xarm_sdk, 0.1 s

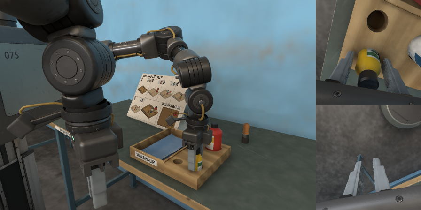R 419 -199 177, 0 0 -100, -71 71 0, 18. L 562 123 60, 0 0 -100, 32 95 0, 50. Base. Camera 584 -431 401, -24 93 -27, 97 25 -2
right.set_servo_cartesian([418.7, -199.4, 177.2, 179.9, -0.1, -134.9])
right.set_gripper_position(135)
left.set_servo_cartesian([562.4, 122.8, 60.0, 179.7, 0.0, 161.4])
left.set_gripper_position(388)
base.move(0.0, 0.0, 0.0)

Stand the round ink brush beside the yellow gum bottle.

right.set_servo_cartesian([418.7, -199.3, 177.3, 179.9, -0.1, -134.9])
left.set_servo_cartesian([562.3, 123.8, 62.8, 179.7, 0.0, 161.4])
